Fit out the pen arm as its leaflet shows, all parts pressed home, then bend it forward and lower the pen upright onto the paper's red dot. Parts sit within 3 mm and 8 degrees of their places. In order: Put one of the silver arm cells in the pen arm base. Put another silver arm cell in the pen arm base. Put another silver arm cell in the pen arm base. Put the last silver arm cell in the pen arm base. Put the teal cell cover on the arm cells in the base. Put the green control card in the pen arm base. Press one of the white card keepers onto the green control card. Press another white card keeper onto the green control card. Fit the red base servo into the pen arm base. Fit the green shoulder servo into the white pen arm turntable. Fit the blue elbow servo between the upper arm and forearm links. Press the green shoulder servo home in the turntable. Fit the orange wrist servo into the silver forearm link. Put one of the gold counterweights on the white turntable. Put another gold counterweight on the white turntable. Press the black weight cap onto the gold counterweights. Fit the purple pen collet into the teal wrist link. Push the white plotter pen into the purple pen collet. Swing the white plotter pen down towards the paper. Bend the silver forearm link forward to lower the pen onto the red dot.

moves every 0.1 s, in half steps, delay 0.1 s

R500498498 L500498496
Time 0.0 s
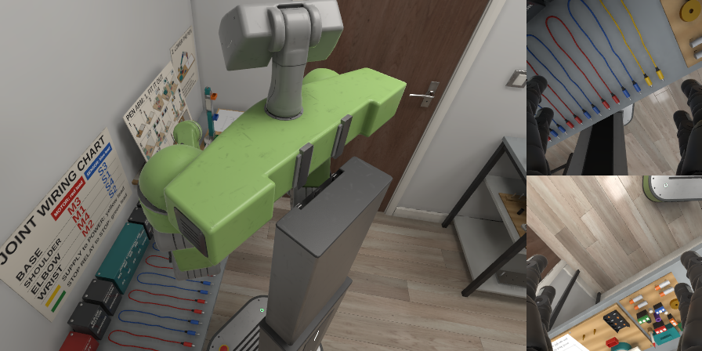C545 R536707495500600500431500427126t518426647i518574647m482574647r482426647e537672423 L445715454500600500569500573126t518574647i518426647m482426647r482574647e460680383

R492502503t500506500i500494500m500494500r500506500 L495498487500498500500
R479508512t500512500i500489500m500489500r500511500 L489500473502496502500
R455514524t500511500i500489500m500489500r500511500e494504523 L479500450504492504500
R431522531502500502500t500509499i500489499m500489499r500511499 L469500425503488506500
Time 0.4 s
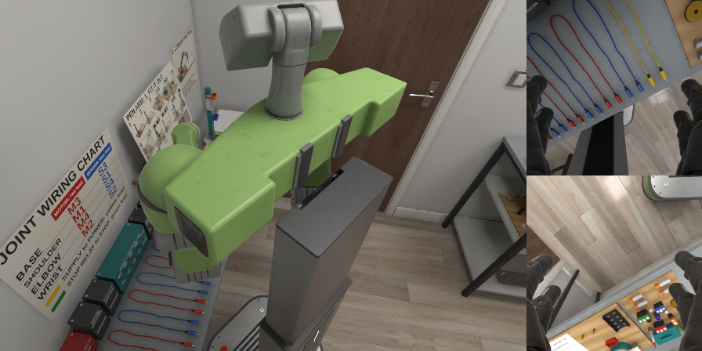C545 R534708497500600499431500428114t518435647i518565647m482565647r482435647e536672425 L444715450499600501567500574126t518574647i518426647m482426647r482574647e460680381

R411524521504500504500t500506500i500489500m500489500r500511500 L463500406501484508500
R401524502508500505500t500505500i500489500m500489500r500511500 L460502398501482508500
R398516474509500507500t500506500i500488500m500488500r500512500 L456500395501482508500
R405510446511500511500t500507500i500489500m500489500r500511500 L456502395501482508500
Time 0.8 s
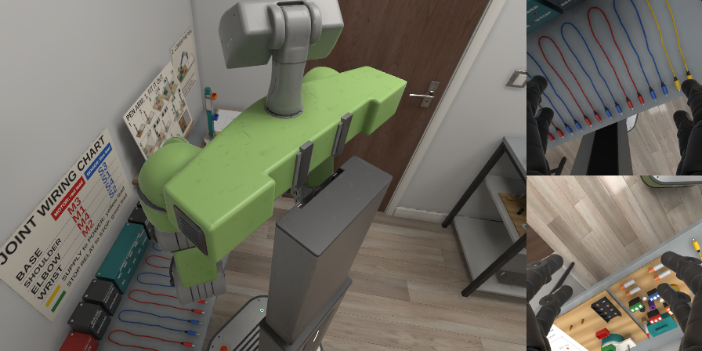C545 R515713501498600502431500427093t518443647i518552647m482552647r482447647e533677430 L436715432494600503558501581126t518574647i518426647m482426647r482574647e462684365

R412506429511500513500t500508500i500489500m500489500r500511500 L458502395501482510500
R419504420509500513500t500508500i500495500m500495500r500505500 L458502393503480510500
R422500416509500513500t500508500i500495500m500495500r500505500 L456502395503482510500
R424502416509500513500t500509500i500496500m500496500r500505500 L456502397501482508500
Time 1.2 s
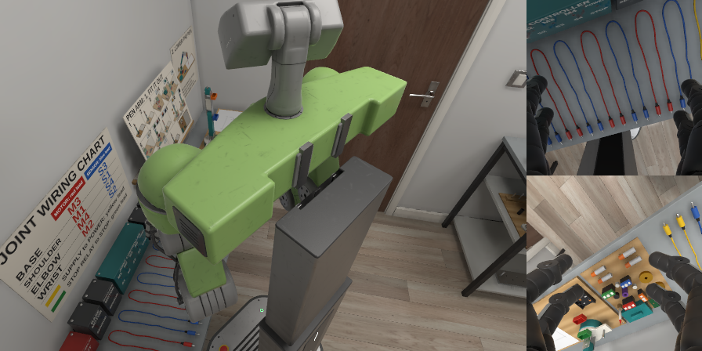C545 R497715488491599510431501428073t518453647i518542647m482542647r482458647e533684421 L426715410487599505547502588126t518574647i518426647m482426647r482574647e466687348

R422502418509500513500t500504500i500499500m500499500r500501500 L458502397499482508500
R422502418509500513500t500505499i500487498m500487498r500513498 L458502397501480510500
R422500416509498513500t500502500i500498500m500498500r500501500 L458502395501480510500
R422500416509498513500t500505499i500494499m500494499r500506499 L458502395501482510500
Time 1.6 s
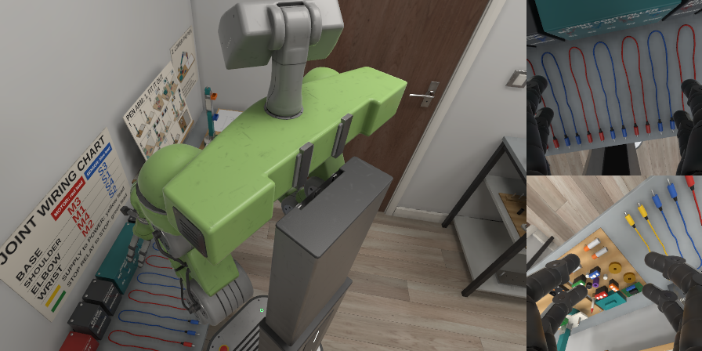C545 R480715471484597517431501428059t518460646i518535646m482535646r482465646e537690413 L416715389481598505535502594126t518574647i518426647m482426647r482574647e473689337

R424502416509500513500t500502501i500504501m500504501r500496501 L458502397501482510500
R424502418509500513500t500501500 L456502397501482510500
R425500420507500511500 L458502397501482510500
R427500425507500511500 L458502397501480510500
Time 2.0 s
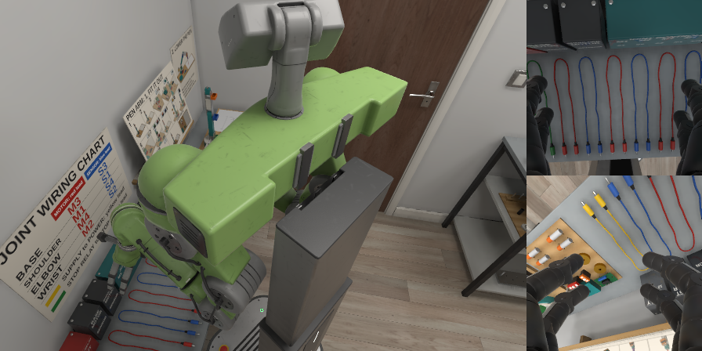C545 R463716455476594524431501428058t518462647i518536647m482536647r482464647e540693412 L407715368474596505523501597126t518574647i518426647m482426647r482574647e483690334

R440502436505498511500 L458502399501482508500
R457500452503498508500 L459500404501482508500
R475498471501500506500 L468500420501486508500
L476500441499490506500
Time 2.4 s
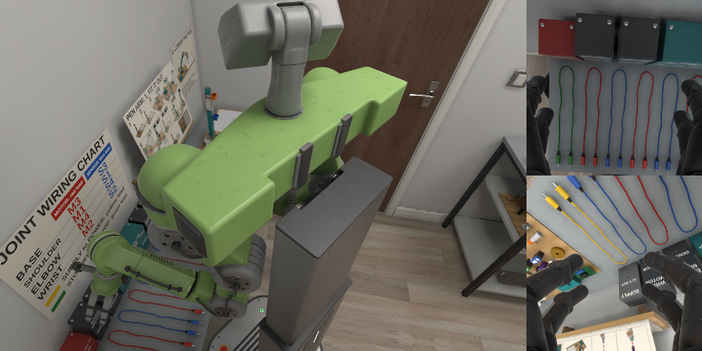C545 R451716443471592528431501428059t518462646i518537647m482537647r482463647e536694414 L398716348468595504510500599126t518574647i518426647m482426647r482574647e486691340

R500500498 L485500464500494504500
hold
L500500496498498502500
hold
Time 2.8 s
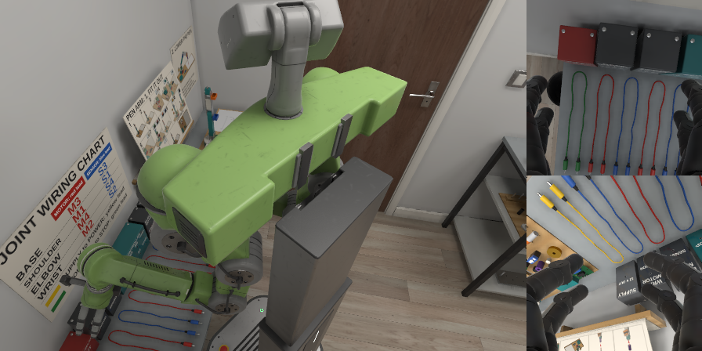C545 R450716443471591528431500428059t518462646i518537647m482537647r482463647e536695414 L395716342466594503507499600126t518574647i518426647m482426647r482574647e485692342

hold
hold
B500498502
L502498500 B500492506
B500484511
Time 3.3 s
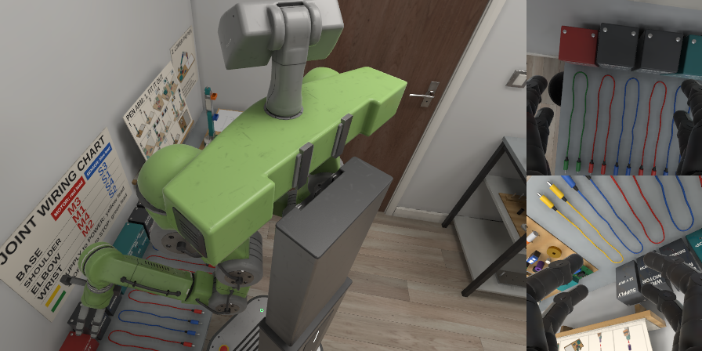C545 R450716443470591528431500428059t518462646i518537647m482537647r482463647e536695414 L395716342466594502506500600126t518574647i518426647m482426647r482574647e485692342

B499476517
B499467523
B499460528
B500453533
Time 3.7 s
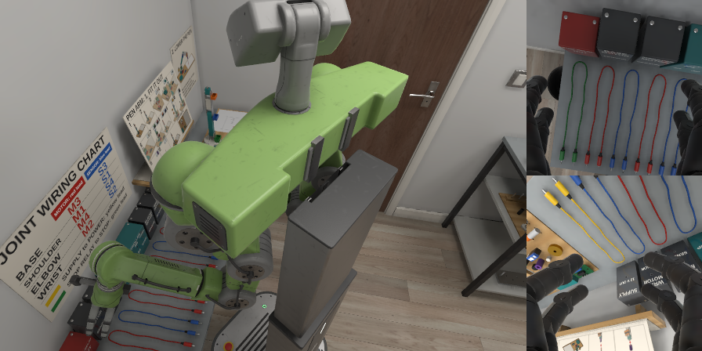C545 R452716445470591527434500425059t518462646i518537647m482537647r482463647e540695421 L401716343466594501502500600126t518574647i518426647m482426647r482574647e493691347

B500448537
B500443541
B500438544
B501434547
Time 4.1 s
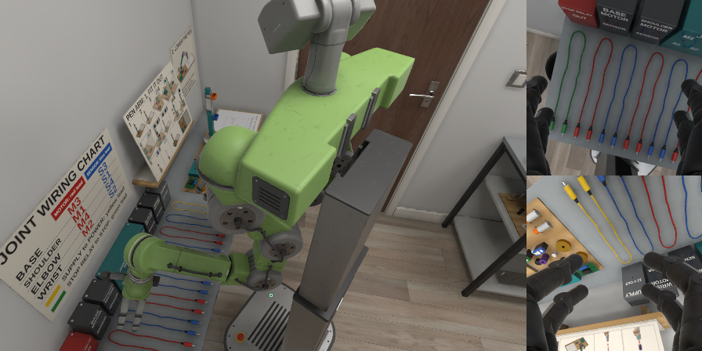C545 R459716454467591523443500418059t518462646i518537647m482537647r482463647e549695439 L420716347466594497491500600126t518574647i518426647m482426647r482574647e509692361

B501432549
B501431549
B500430549
B500430549
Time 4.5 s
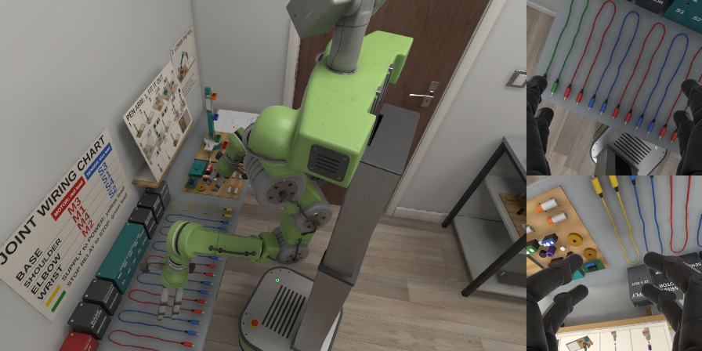C545 R466716467464591518455500411059t518462646i518537647m482537647r482463647e556695464 L442716355467594492477500597126t518574647i518426647m482426647r482574647e528692381

B500432549
B501435547
B501438544
B500442541
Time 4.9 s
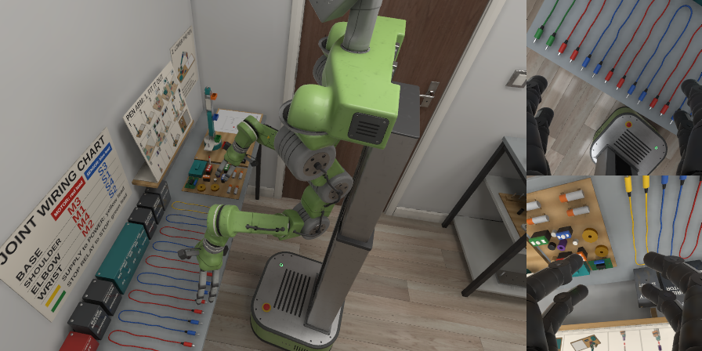C545 R471716478462591513466500406059t518462646i518537647m482537647r482463647e561695489 L461716364468594488465500594126t518574647i518426647m482426647r482574647e545692403

B500448537
B500454533
B500461528
B499468523
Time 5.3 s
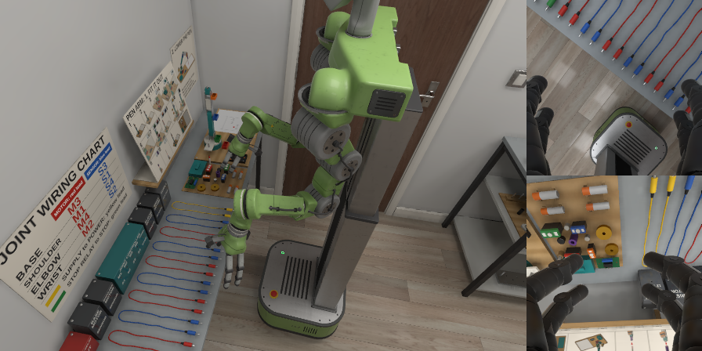C545 R473716490460591509477499403059t518462646i518537647m482537647r482463647e562695510 L477716376469594484455500589126t518574647i518426647m482426647r482574647e555692423

B499476517
B500484512
B500492506
hold
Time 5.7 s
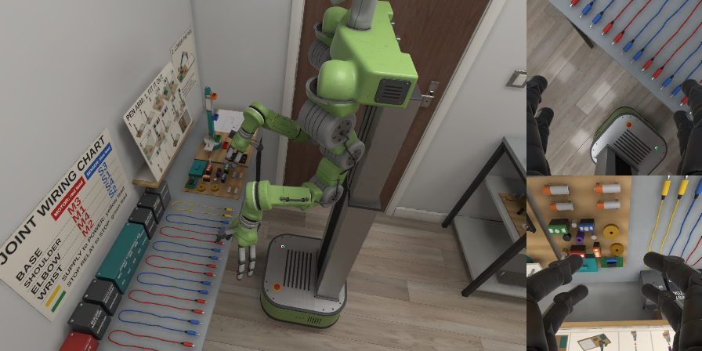C545 R474716496460591506483499401059t518462646i518537647m482537647r482463647e561695520 L485716382470594482449500586126t518574647i518426647m482426647r482574647e560692432

hold
hold
hold
hold
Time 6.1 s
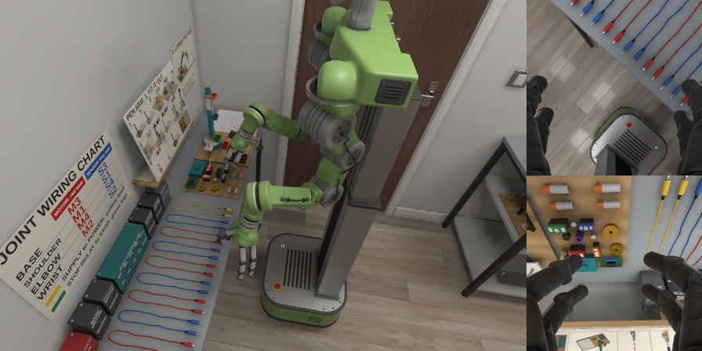C545 R474716496460591506484500401059t518462646i518537647m482537647r482463647e561695521 L485716382471594482449500586126t518574647i518426647m482426647r482574647e560692433

hold
R502506502e500506500 L502504502e500506500
R502518500e500520500 L502518500e500520500
R500534500e500536500 L500536498e500536500
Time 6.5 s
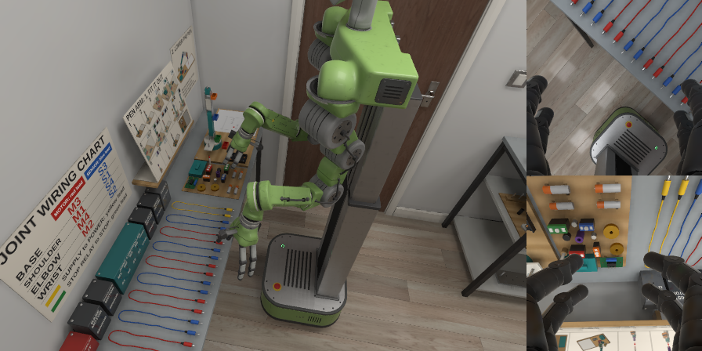C545 R474716496460591506484500401059t518462646i518537647m482537647r482463647e561695521 L485716382471594482449500586126t518574647i518426647m482426647r482574647e560692433

R500548500e502544500 L500550500e502544502
R500554500e504546502 L502554500e504546502
R502552500e504546502 L502550502e504546502
R502546500e500546500 L502544502e500546500
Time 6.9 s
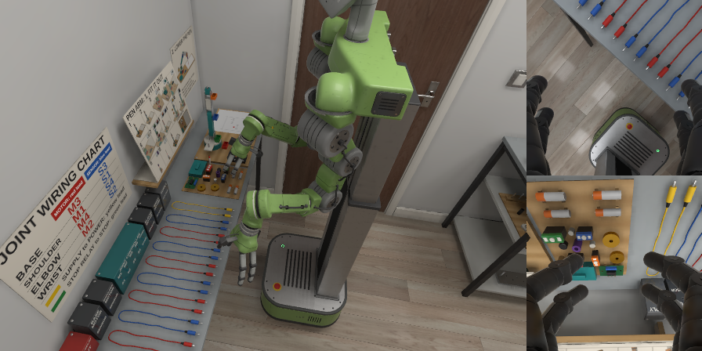C545 R474726496460591506484500401059t518462646i518537647m482537647r482463647e562703521 L485726382471594482449500586126t518574647i518426647m482426647r482574647e560700433

R502542500e500546500 L502542500e500546500
R502536500e496546498 L500536500e496544498
R502522500e496534498 L500522500e494534495
hold
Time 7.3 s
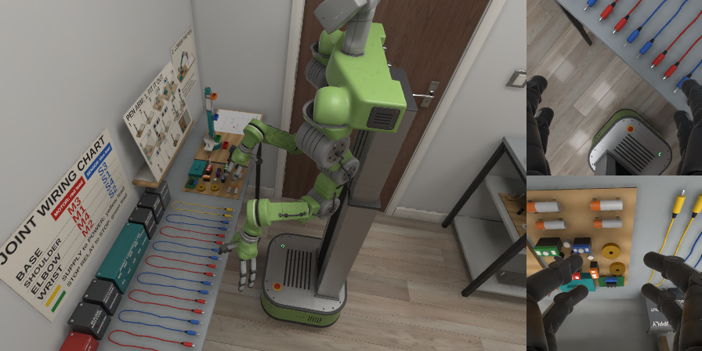C545 R474735496460591506484500401059t518462646i518537647m482537647r482463647e562713521 L485735382471594482449500586126t518574647i518426647m482426647r482574647e560710433

hold
hold
hold
hold
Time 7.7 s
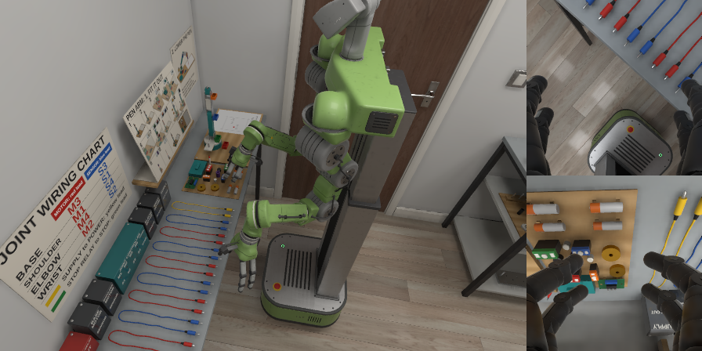C545 R474736496460591506484500401059t518462646i518537647m482537647r482463647e561715521 L485736382471594482449500586126t518574647i518426647m482426647r482574647e560712433

R502516504 L511506489500494500500
R503534506 L524514476500488500500
R505558511 L542524460500478500500
R507572513 L555532447500470500500
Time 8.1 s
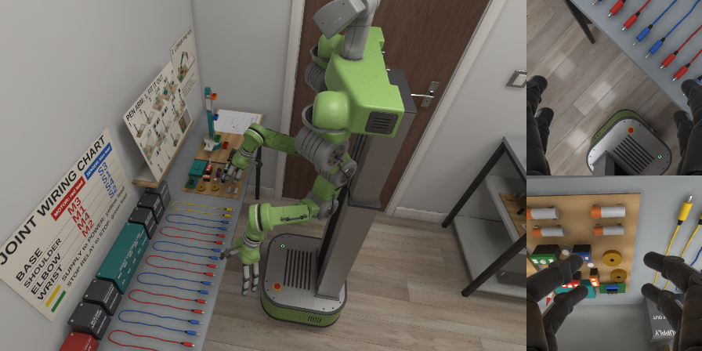C545 R474741497460591506484500401059t518462646i518537647m482537647r482463647e563715521 L488738378472594481444500583126t518574647i518426647m482426647r482574647e560712434

R507568509 L566538440500464500500
R506550505 L575542437498460500500
R502526502 L580544442498460500500
L584544446498460498500
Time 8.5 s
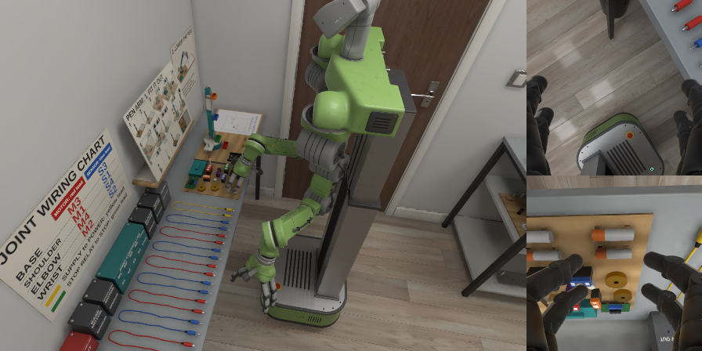C545 R475753498460591506484500401059t518462646i518537647m482537647r482463647e568717524 L500745367476594475427499568126t518574647i518426647m482426647r482574647e559713440

L589542452498460498500
L590542459498460498500
L590542467498462498500
L583538472498464498500
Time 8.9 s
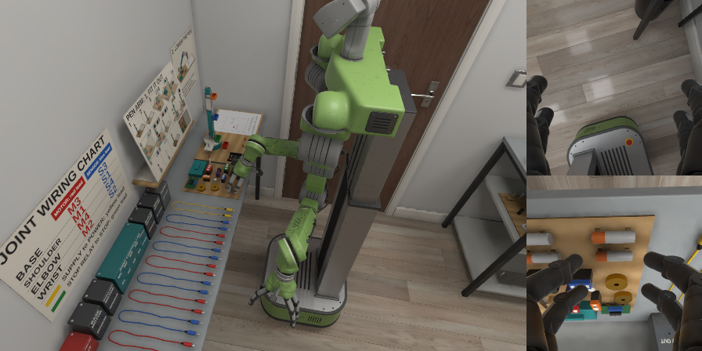C545 R475754498460591506484500401059t518462646i518537647m482537647r482463647e569717524 L521755355485594469409499542126t518574647i518426647m482426647r482574647e555713445

L566528480498472498500
L546518486498482498500
L523510494500490500500
hold
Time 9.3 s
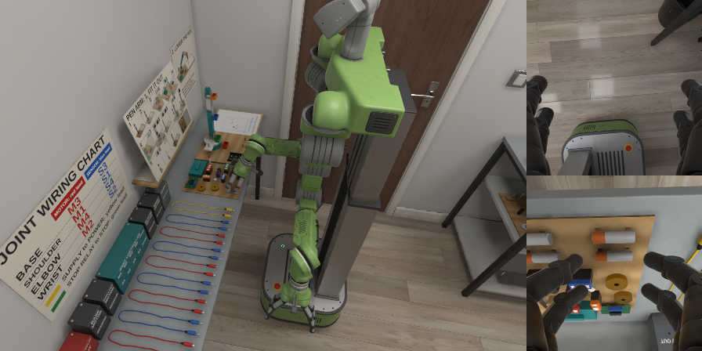C545 R475754498460591506484500401059t518462646i518537647m482537647r482463647e569717524 L532760352491594467404500526126t518574647i518426647m482426647r482574647e550713447

hold
L502498500498500498500
hold
L500500500
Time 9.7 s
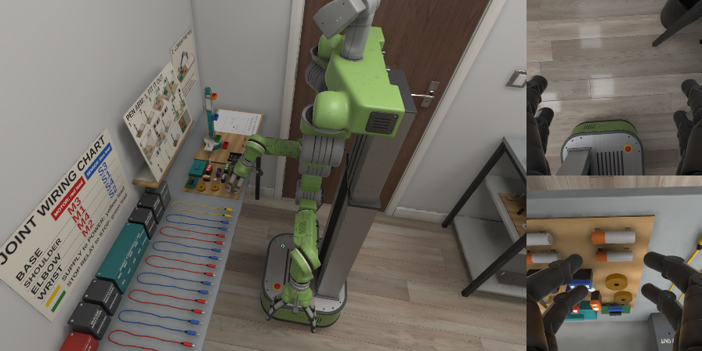C545 R475754498460591506484500401059t518462646i518537647m482537647r482463647e569717524 L533761351492594466403500524126t518574647i518426647m482426647r482574647e550713447

hold
hold
R500510500
R500520500
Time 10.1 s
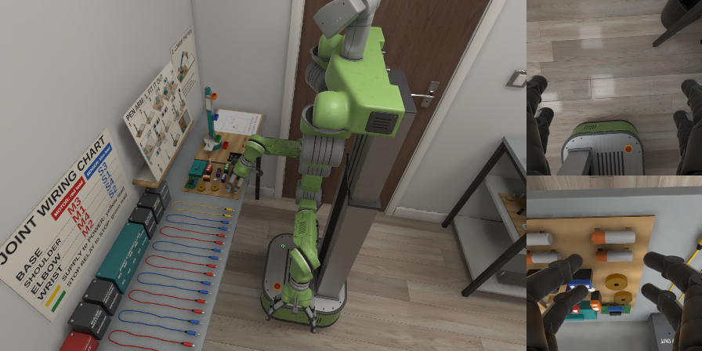C545 R475754498460591506484500401059t518462646i518537647m482537647r482463647e569717524 L533761351492594466403500524126t518574647i518426647m482426647r482574647e550713447

R500530500502500500500
R500534500
R500532502
R502524502t500503501i500497500m500497500r500503500
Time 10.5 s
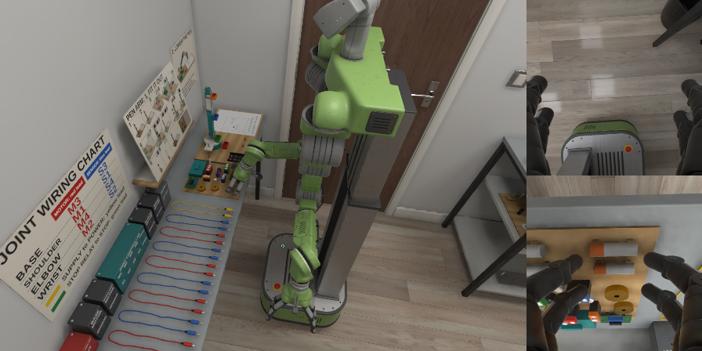C545 R475761498460591507484501401059t518462646i518537647m482537647r482463647e569717524 L533761351492594466403500524126t518574647i518426647m482426647r482574647e550713447

R502512500t500508501i500491500m500491500r500509500
R502504500t500512500i500488500m500488500r500512500
Rt500502499i500496499m500497499r500503499
Rt500504499i500493499m500495499r500505499
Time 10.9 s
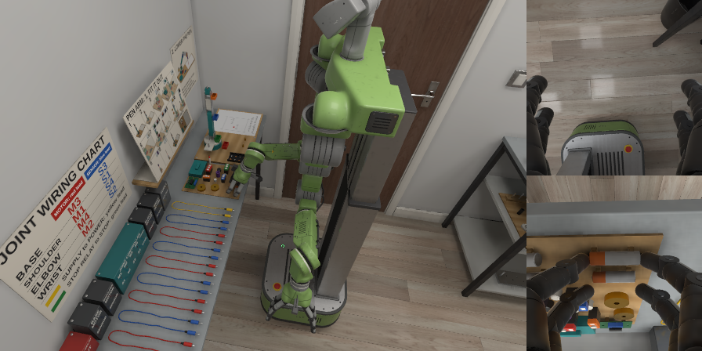C545 R475763498460591507484500401048t518469647i518533647m482530647r482470647e570718524 L533761351492594466403500524126t518574647i518426647m482426647r482574647e550713447

Rt500503499
Rt500506499i500492499m500495499r500505499
Ri500492499
hold
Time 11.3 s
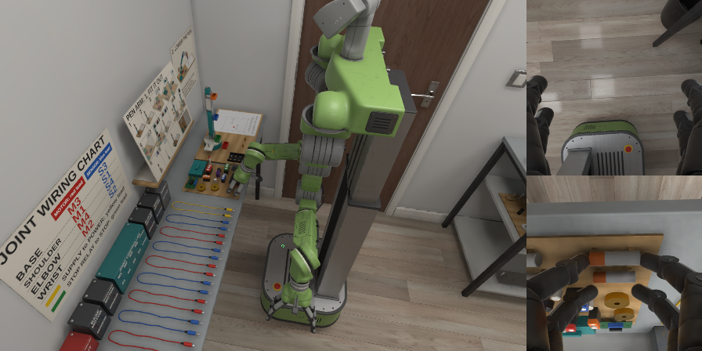C545 R475763498460591507484500401046t518469647i518532647m482525646r482475646e570718524 L533761351492594466403500524126t518574647i518426647m482426647r482574647e550713447

hold
R502500502
R501490506502492498500
R503480514507480495500
R505480527513458491500
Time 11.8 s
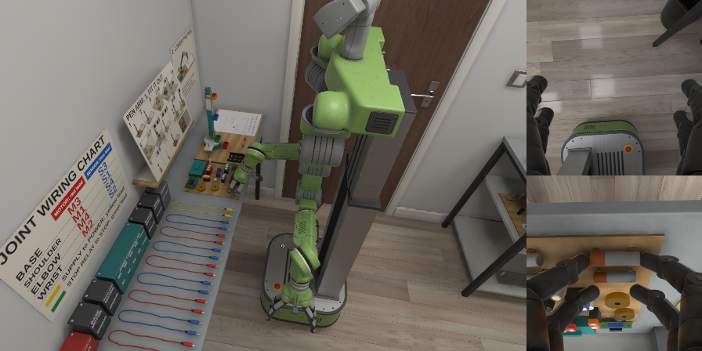C545 R475762499460591507486501401046t518470647i518531647m482524645r482476645e570718524 L533761351492594466403500524126t518574647i518426647m482426647r482574647e550713447

R506486537517440488500
R508488543519432486500t500503500i500496499m500498500r500502500
R508488545522430484500i500497500m500497500r500503500
R499502488496518504500t500499501i500501501m500501501r500499501
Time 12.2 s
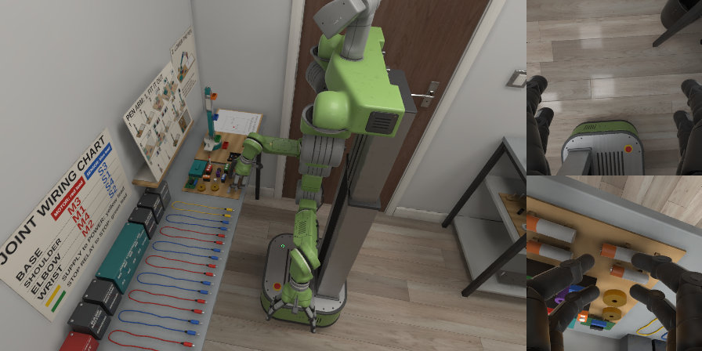C545 R477759505466594502524511404034t518474646i518524646m482524645r482476645e571717523 L533761351492594466403500524126t518574647i518426647m482426647r482574647e550713447

Rt500502500i500496500m500497500r500503500
Rm500497500r500503500
hold
R500500500t500503500
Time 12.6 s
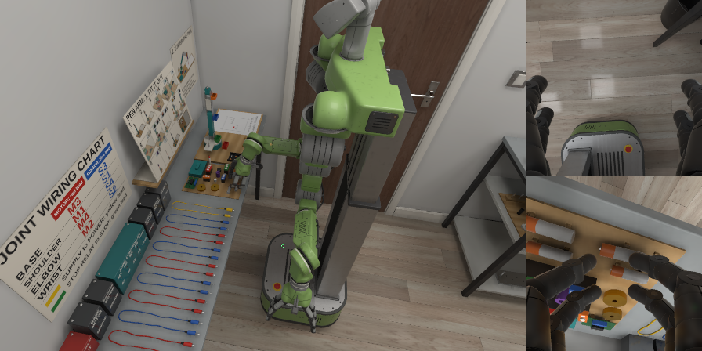C545 R477759504465594503516510402029t518476646i518521646m482521646r482479646e570717524 L533761351492594466403500524126t518574647i518426647m482426647r482574647e550713447

R500498502t500498501i500505501m500504501r500496501
R500488500i500505501m500505501r500495501
R500478498496506502500
R500476496491522507500t500499500
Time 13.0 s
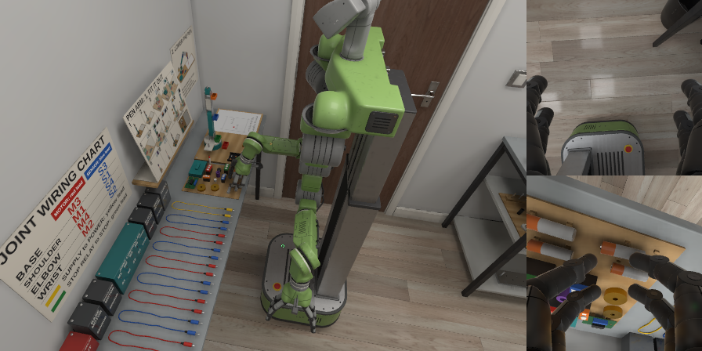C545 R476758504465594503516509402031t518476647i518523646m482523646r482477646e570717523 L533761351492594466403500524126t518574647i518426647m482426647r482574647e550713447

R498478496487534509500t500497500i500504500m500504500r500496500
R496486496487534509500t500491500i500509500m500509500r500491500
R494492497489524507500t500488500i500513500m500513500r500487500
R498498500494512503500
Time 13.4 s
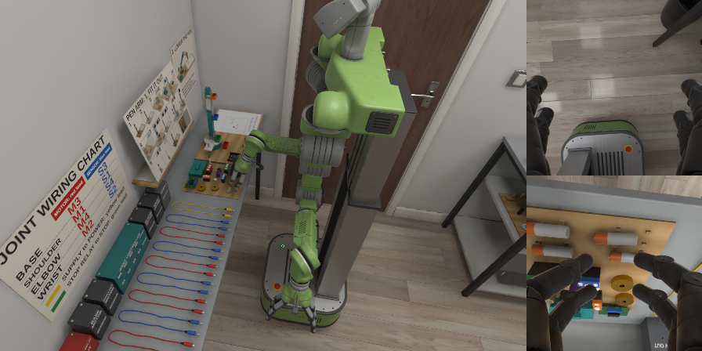C545 R476754503461592503497502400039t518472647i518527647m482527647r482473647e571717524 L533761351492594466403500524126t518574647i518426647m482426647r482574647e550713447

R500500502
hold
Rt500499500
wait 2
R502510500
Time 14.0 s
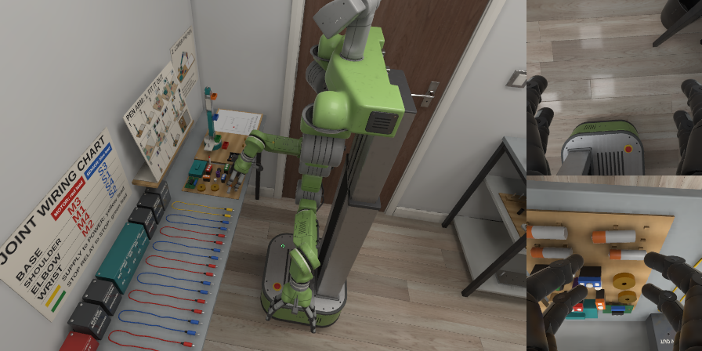C545 R475754503459591503491499400058t518463647i518537646m482537646r482463647e571717524 L533761351492594466403500524126t518574647i518426647m482426647r482574647e550713447

R502520498502500500500
R500530498
R500532500
R502532500
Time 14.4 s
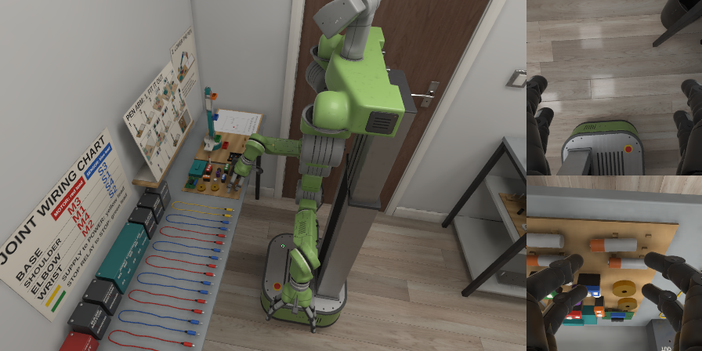C545 R475758503460591504491500400059t518463647i518537646m482537646r482463647e572717524 L533761351492594466403500524126t518574647i518426647m482426647r482574647e550713447

R502526500t500503500i500497500m500497500r500503500
Rt500509500i500492500m500492500r500508500
R502504502t500512500i500488500m500488500r500512500
R502500502t500502500i500497500m500497500r500503500
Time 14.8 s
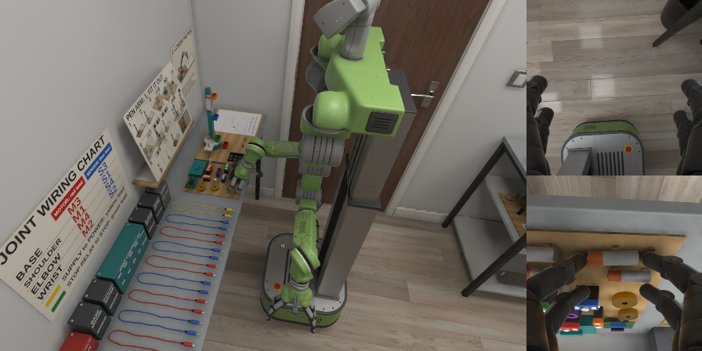C545 R475763503459591504491500400049t518468647i518533647m482533647r482467647e573717525 L533761351492594466403500524126t518574647i518426647m482426647r482574647e550713447

Rt500502499i500495499m500496499r500504499
hold
Rt500507499i500492499m500495499r500505499
hold
Rt500506499
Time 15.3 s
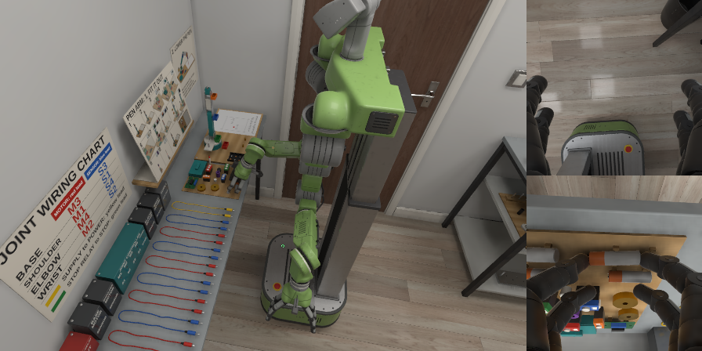C545 R475763503459591504491500400047t518469647i518532646m482527646r482473646e573717525 L533761351492594466403500524126t518574647i518426647m482426647r482574647e550713447

Ri500492499
R500498500
R502486502502496500500
R501472506504486498500
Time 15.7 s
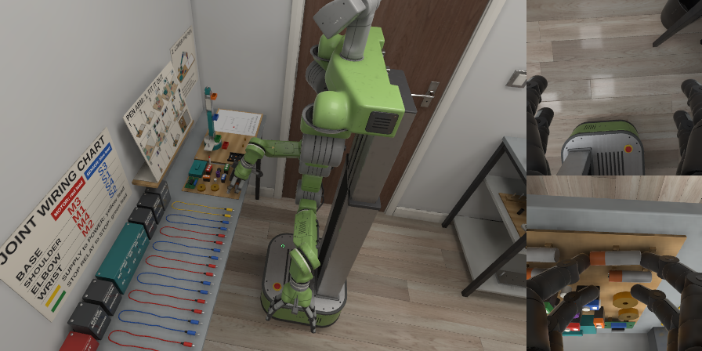C545 R475763503460591504491500400046t518470647i518532647m482525646r482475646e573717525 L533761351492594466403500524126t518574647i518426647m482426647r482574647e550713447

R504470518511464493500
R507478529517444488500t500504500i500495499m500498500r500502500
R509482535521434486500i500497500m500497500r500503500
R500500498500502500500t500500501i500500501m500500501r500500501
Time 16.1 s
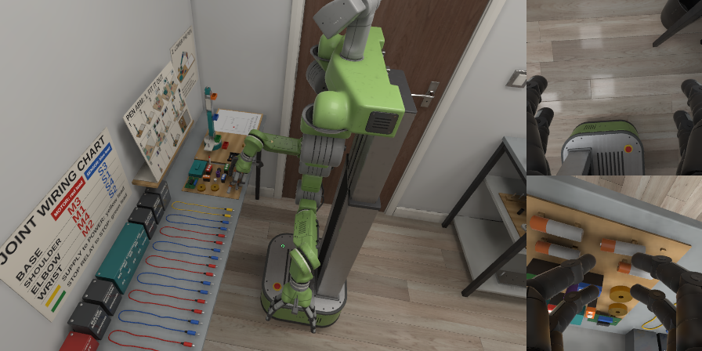C545 R477757507464593501521509403032t518476646i518524646m482524646r482476646e572717523 L533761351492594466403500524126t518574647i518426647m482426647r482574647e550713447

Rt500501500i500498500m500498500r500502500
Rt500503500i500496500m500496500r500504500
Rt500503499i500495499
Rt500503499
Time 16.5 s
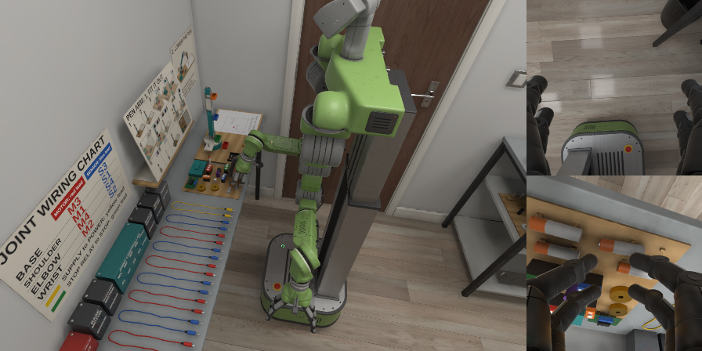C545 R476758506463593502514507401028t518478646i518522646m482521646r482479646e572717524 L533761351492594466403500524126t518574647i518426647m482426647r482574647e550713447

Rt500498501i500503501m500504501r500496501
R502490500498504502500t500497501i500505501
R502474498496510504500i500504501m500504501r500496501
R501476494491522505500t500494500i500507500m500507500r500493500
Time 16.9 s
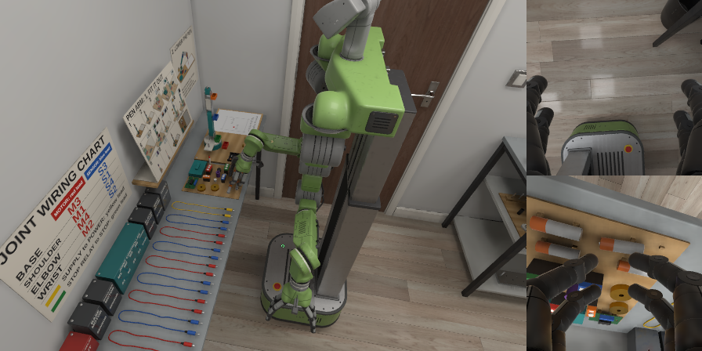C545 R477756506463593501512506401030t518477647i518523646m482523647r482477647e572717524 L533761351492594466403500524126t518574647i518426647m482426647r482574647e550713447

R497488492487532507500t500489500i500511500m500511500r500489500
R499498494489528505500
R498500498i500507500m500507500
R500500500
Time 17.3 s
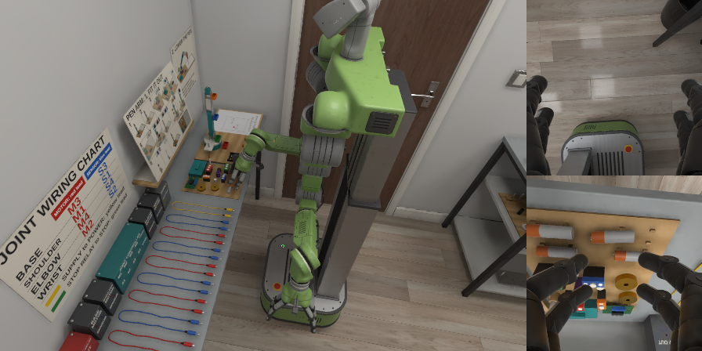C545 R476754505459591502494500400050t518466647i518533646m482533647r482467647e573717524 L533761351492594466403500524126t518574647i518426647m482426647r482574647e550713447

hold
hold
R506496519500504500500
R510494539500506500500
R516494564500510500500
